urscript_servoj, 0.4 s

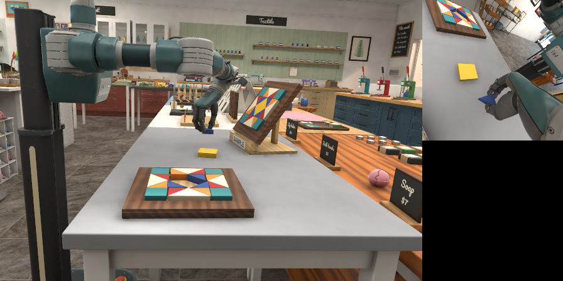R joints 91 9 -96 79 113 -114 -143, 455 22 69, 1 0 -100, -79 -61 -1, 18, tips 15 30 124, 24 63 125, 6 63 125, -10 40 59, -21 41 54. Torso joints 658. Base. Camera 387 -1027 261, 8 97 -22, 100 -7 5
servoj([1.5820, 0.1497, -1.6829, 1.3836, 1.9650, -1.9953, -2.5012])
rq_move(208)
set_thumb([0.015, 0.030, 0.124])
set_index([0.024, 0.063, 0.125])
set_middle([0.006, 0.063, 0.125])
set_ring([-0.010, 0.040, 0.059])
set_little([-0.021, 0.041, 0.054])
set_torso([0.658])
set_base([0.000, 0.000, 0.0000])

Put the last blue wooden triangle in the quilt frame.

servoj([1.5550, 0.5355, -1.6479, 1.6540, 1.9859, -1.9722, -2.3638])
rq_move(248)
set_thumb([0.016, 0.040, 0.121])
set_index([0.023, 0.057, 0.124])
set_middle([0.006, 0.058, 0.123])
set_ring([-0.010, 0.041, 0.057])
set_little([-0.021, 0.042, 0.051])
set_base([0.000, 0.000, 0.0002])
